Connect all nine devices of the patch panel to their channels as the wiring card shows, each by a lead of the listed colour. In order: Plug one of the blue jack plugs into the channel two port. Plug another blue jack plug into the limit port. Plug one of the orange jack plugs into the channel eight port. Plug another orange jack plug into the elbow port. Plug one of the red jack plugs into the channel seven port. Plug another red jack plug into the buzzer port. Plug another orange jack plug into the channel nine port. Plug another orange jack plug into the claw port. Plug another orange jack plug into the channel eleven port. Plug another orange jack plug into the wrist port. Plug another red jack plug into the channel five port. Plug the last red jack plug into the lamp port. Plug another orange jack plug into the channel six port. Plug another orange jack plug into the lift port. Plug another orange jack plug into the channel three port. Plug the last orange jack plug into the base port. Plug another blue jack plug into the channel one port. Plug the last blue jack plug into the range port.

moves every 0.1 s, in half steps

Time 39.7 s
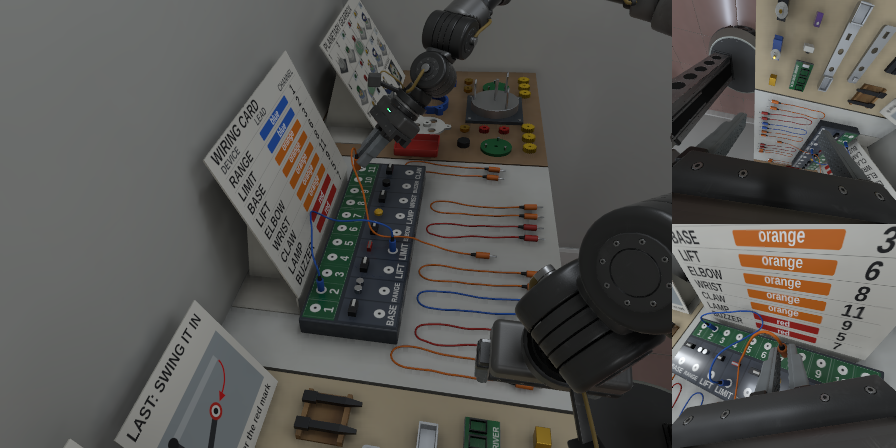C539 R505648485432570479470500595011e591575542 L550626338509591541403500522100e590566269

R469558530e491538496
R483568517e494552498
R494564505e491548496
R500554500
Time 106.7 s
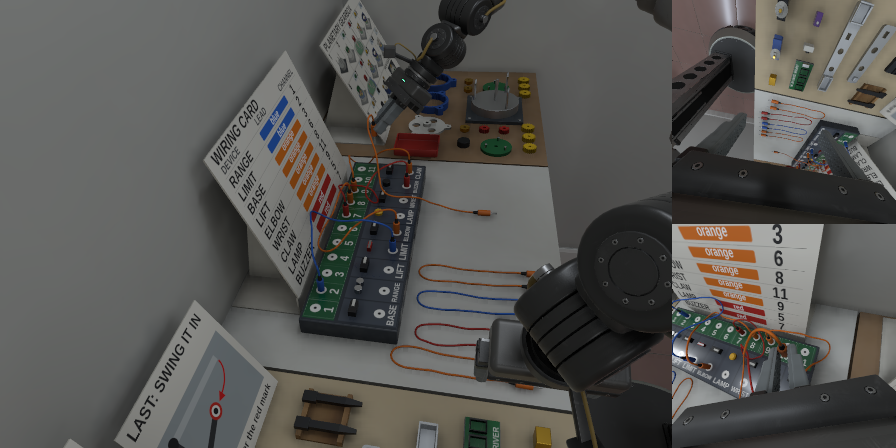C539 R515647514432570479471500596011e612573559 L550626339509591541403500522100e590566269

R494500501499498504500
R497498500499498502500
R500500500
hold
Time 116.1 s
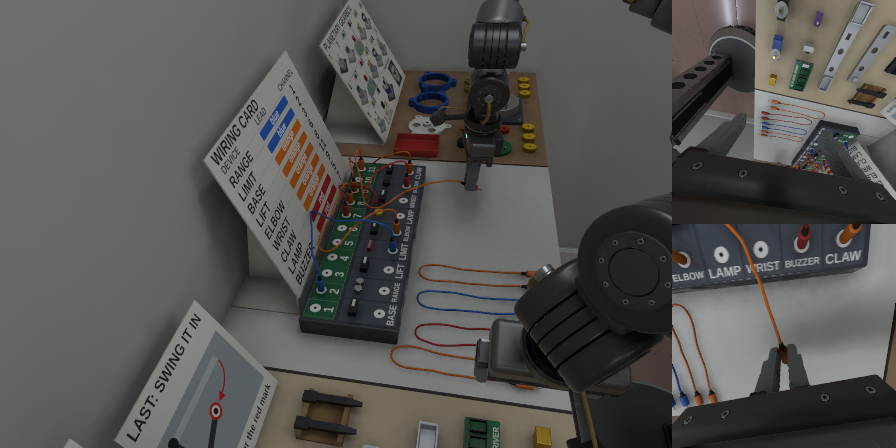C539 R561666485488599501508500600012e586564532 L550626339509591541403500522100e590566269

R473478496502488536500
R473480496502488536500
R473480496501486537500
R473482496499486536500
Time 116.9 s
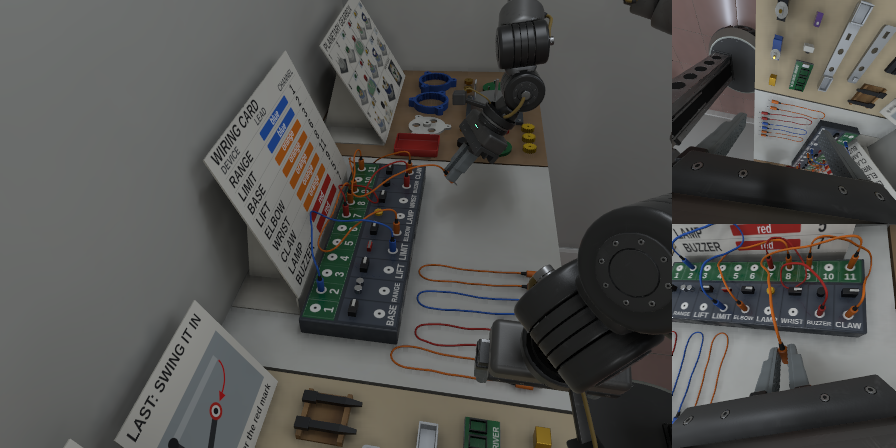C539 R550659483440580494490500599012e592571542 L550627339509591541403500522100e590567269

R476490493493486537500e556580569
R479490492493486537500e582610578
R480490493493488534500e600636576
R479488495493488534500e611644564
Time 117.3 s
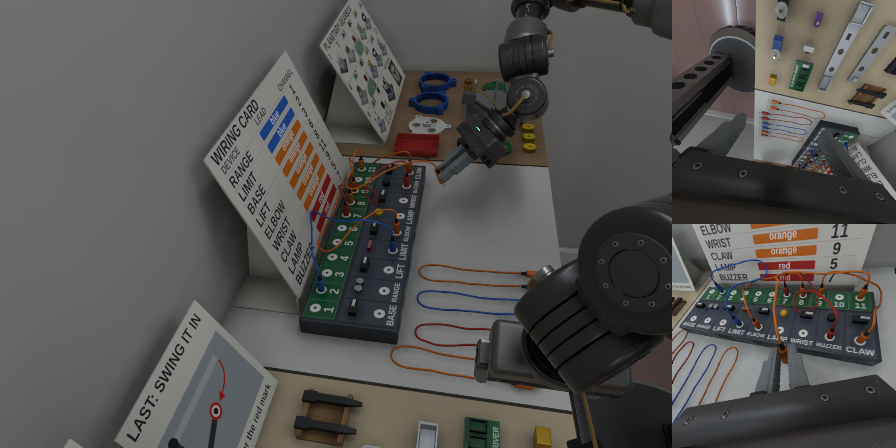C539 R545657481423562484481501598012e606591556 L550626339509591541403500522100e590566269

R481488496493488534500e608638542
R480488498493488534500e593624522
R480488501491490533500e570598505
R483492500493492527500
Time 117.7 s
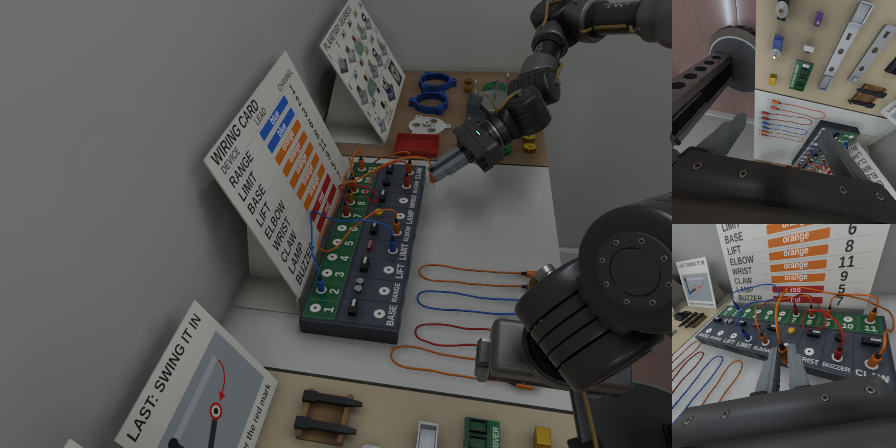C539 R541655480413544475473500596012e623614561 L550626339509591541403500522100e590566269

R488494499495494521500
R494496498
R498496499497498505500
hold
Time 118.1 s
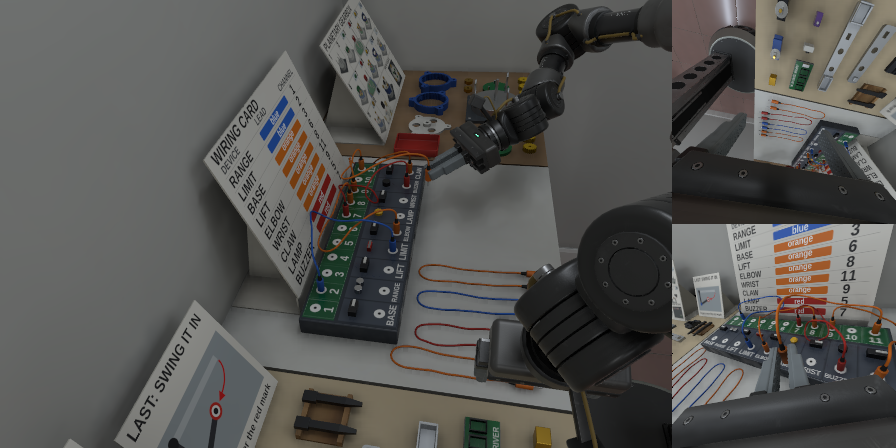C539 R540655480410535472470500595012e627620561 L550626339509591541403500522100e590566269

hold
hold
R484504508
R467510518
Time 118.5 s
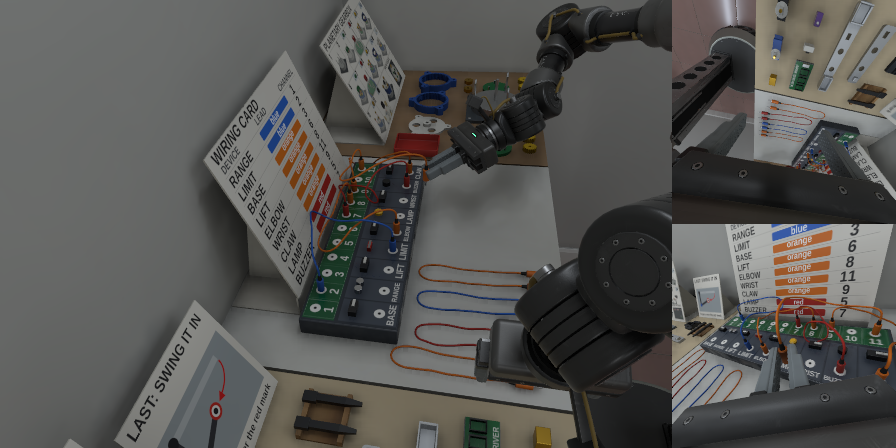C539 R538655481410534472470500595012e626619561 L550626339509591541403500522100e590566269

R452514527
R446522531
R460532525
R477540515
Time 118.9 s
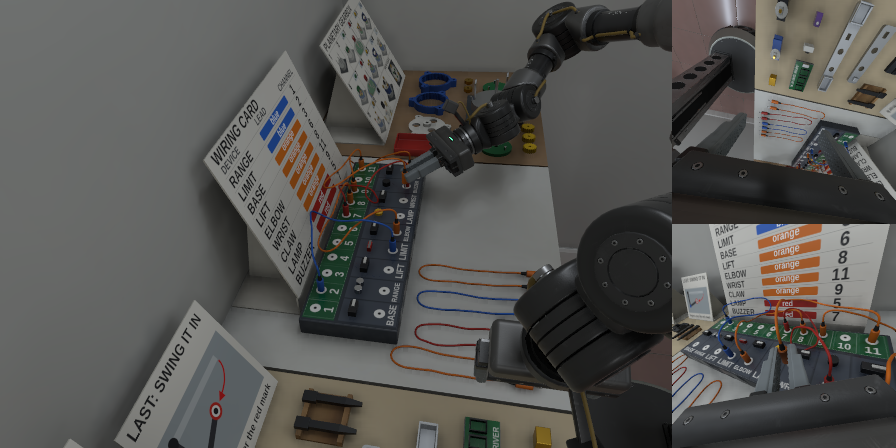C539 R528661487411534471470501595012e624618560 L550627339509591541403500522100e590566269

R493540507
R499536502502500501500
R501526498
R501518498
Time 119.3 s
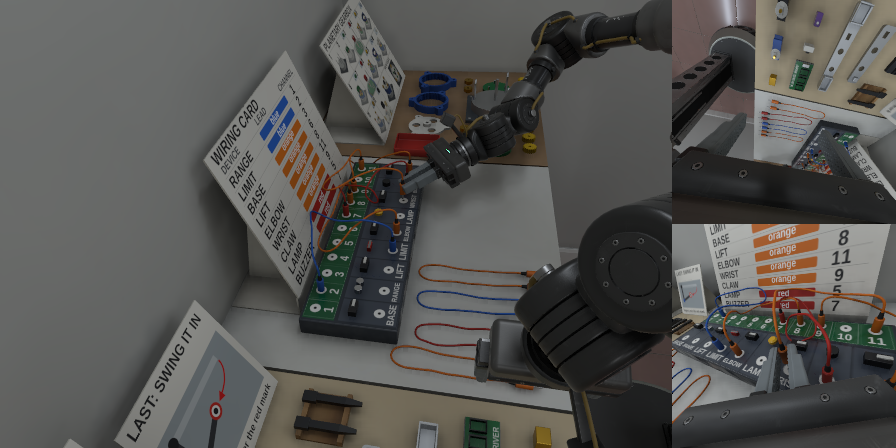C539 R528667487410534472470500595012e624622558 L550626339509591541403500522100e590566269

R500514500e495502497
R500516500
R500518500
R500528500
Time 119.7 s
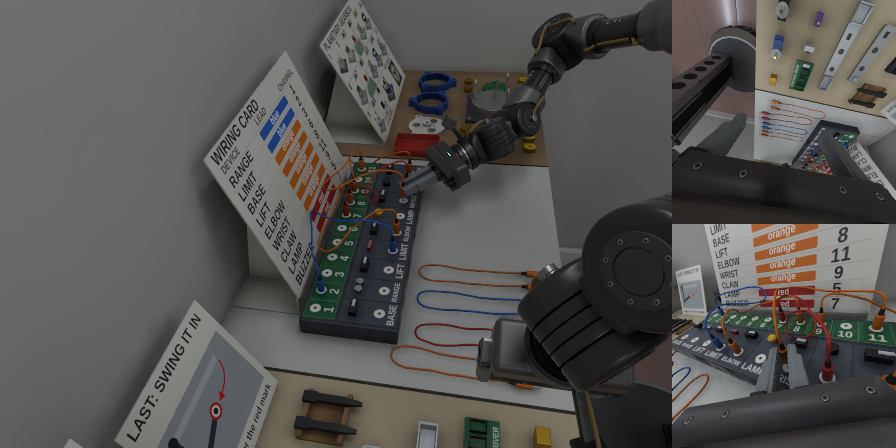C539 R528669487410533472470500595012e623623557 L550626338509591541403500522100e590566269

R500536500
R500534500
R500528500
hold
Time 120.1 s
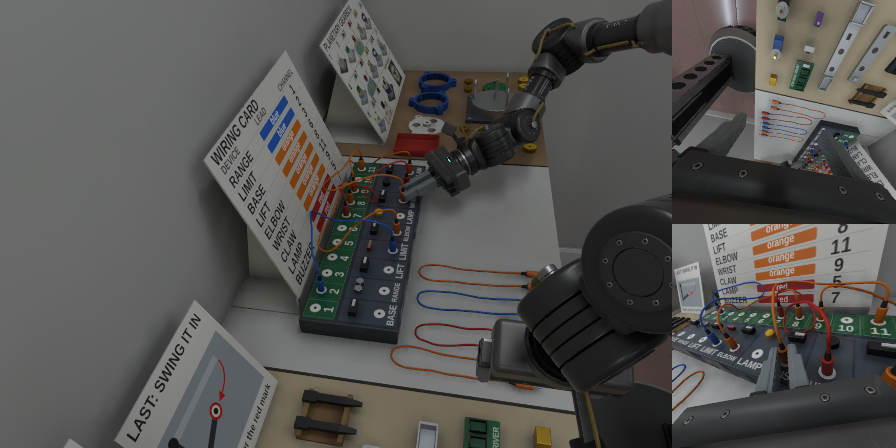C539 R528672487409532472470500595012e624626556 L550626338509591541403500522100e590566269

hold
hold
R500508500
R500500500
R498498499
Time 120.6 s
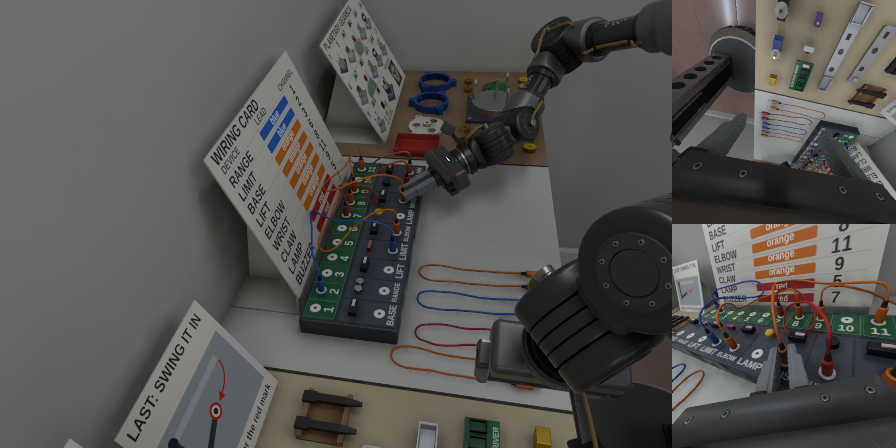C539 R528672487410534472470500595012e623625557 L550627339509591541403500522100e590566269

hold
hold
hold
R501502498
R501508498500500500513
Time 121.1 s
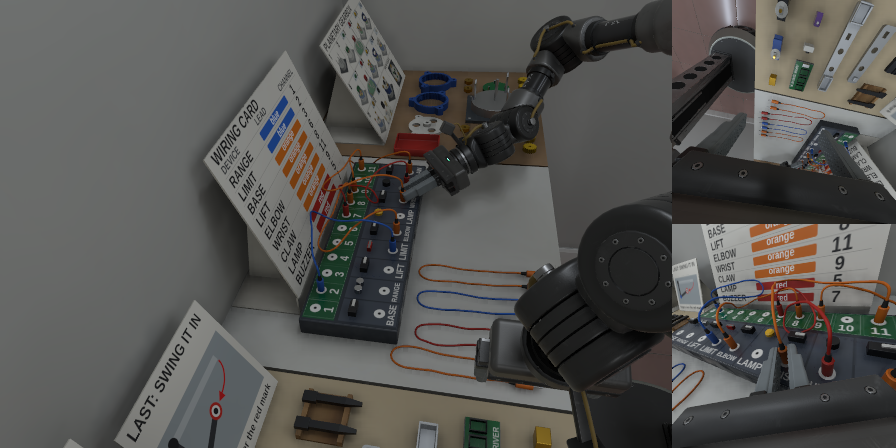C539 R528672487410534472470500595012e623625557 L550626339509591541403500522100e590566269

hold
hold
R497504500
R502498501
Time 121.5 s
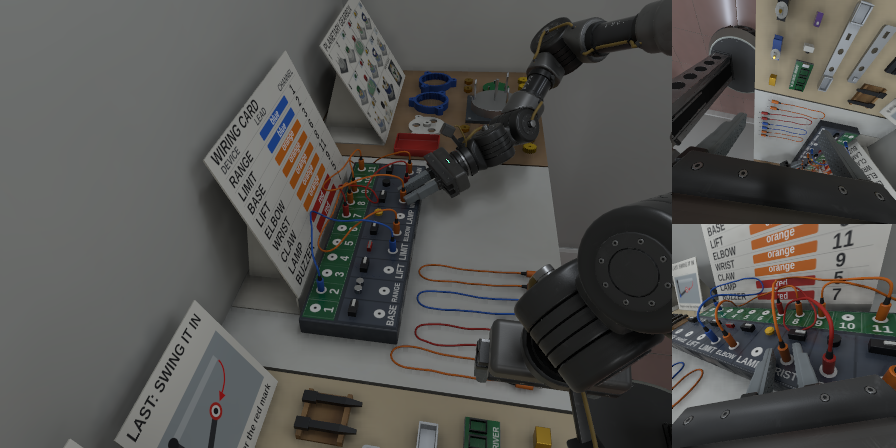C539 R528673487410534472470500595025e623625556 L550627339509591541403500522100e590566269

R520480507
R541460514
R558446522500504497500
R564440523502508494500
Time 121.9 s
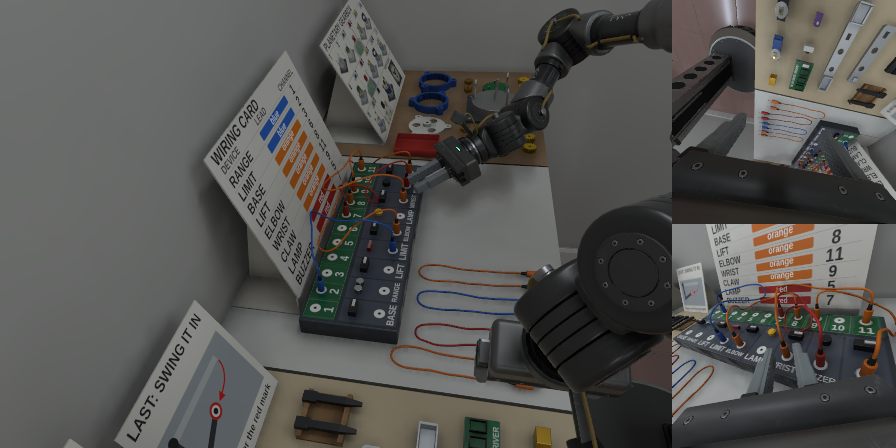C539 R535666490410535473471500596025e629621561 L550626339509591541403500522100e590566269

R553434525503516485500
R537434524504524481500e498430523
R522444521504524481500e478426514
R516458516503520482500e467424506
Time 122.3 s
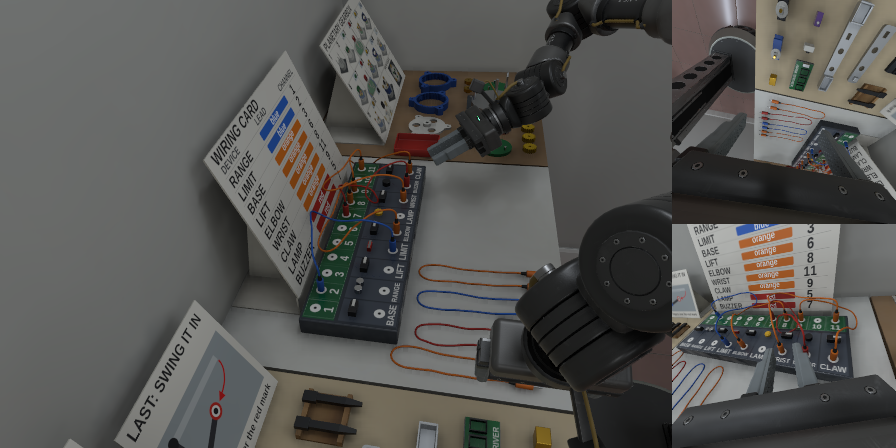C539 R544653495412546486485500599025e631608566 L550626339509591541403500522100e590566269

R514462512502518484500e447408499
R515466510500516486540e426380484
R512466514499516487540
R513468516502518487540
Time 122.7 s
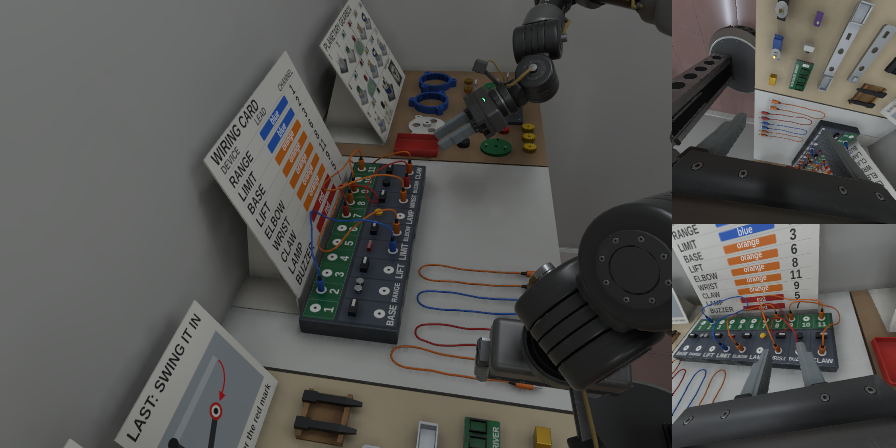C539 R547645497416554496496502600041e619586564 L550626339509591541403500522100e590566269

R512470518502518487540
R511462523503520485540
R518454527501526478533
R524444532500532476500e473316375 L504502505500504500460
